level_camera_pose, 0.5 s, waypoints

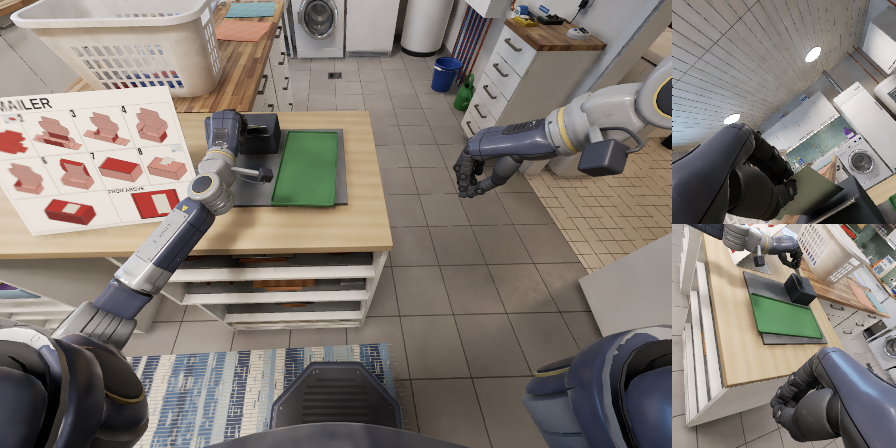R 228 315 296, 0 100 0, -75 0 66, 0, tips 14 44 123, 20 51 126, 5 51 125, -13 51 122, -27 53 109. L -237 376 573, -2 50 87, 1 87 -50, 0, tips 16 -42 123, 20 -52 125, 4 -51 125, -12 -46 120, -27 -49 109. Base. Head 0 54. Camera 1427, 0 81 58, 100 0 0
R557579324500600500425500566000t500500500i500500500m500500500r500500500l500500500 L441594393498550587501587450000t500500500i500500500m500500500r500500500l500500500 B500500500 E500500

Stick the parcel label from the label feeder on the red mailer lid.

Rt503513495i499490496m500497499r500501500 L444579375505552585497586448000t501483493i500512494m501506497
